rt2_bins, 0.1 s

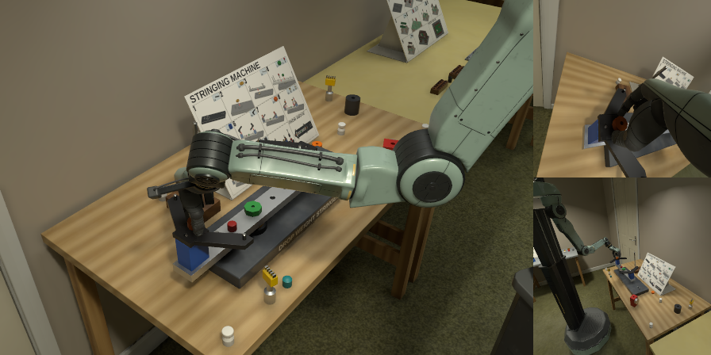R 399 469 186, 0 0 -100, 100 -2 0, 19, tips 18 30 148, 24 82 150, 8 54 83, -13 51 75. Base. Camera -418 601 895, 76 -27 -59, -33 -94 1

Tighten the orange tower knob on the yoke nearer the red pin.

0 128 128 128 128 128 128 238 124 131 128 131 125 128 128 128 128 128 128 128 128 128 128
